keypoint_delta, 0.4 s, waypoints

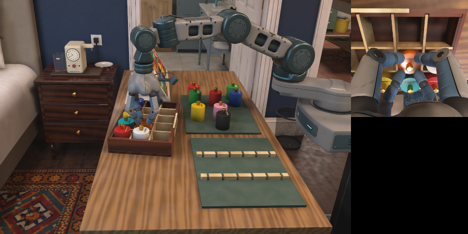R -91 499 1045, 0 100 0, -77 0 -64, 33, tips 0 -26 158, 25 0 157, 0 26 157, -26 0 157. Base. Camera 585, 1 43 90, 100 -2 0

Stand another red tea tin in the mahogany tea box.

R504476505503499503497499497t500500500i500500500m500501500r499500500 B500500500
